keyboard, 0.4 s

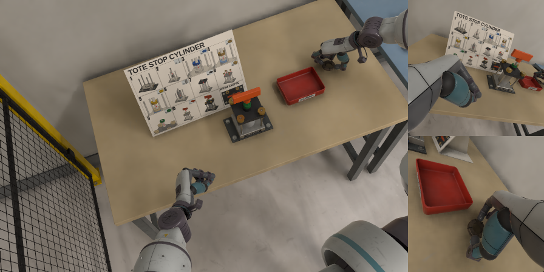R 349 1335 967, 0 100 0, -89 0 45, 25, tips 24 26 134, 25 89 135, 9 54 84. L -129 1206 457, 64 64 42, 55 0 -83, 0, tips 12 -55 151, 27 -55 152, 9 -54 92. Base. Camera 1350, -11 89 45, 99 12 0

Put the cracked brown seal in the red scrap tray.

R> a15 r37 s10 q3 x15 thumb -1 -1 0 middle 0 0 -1
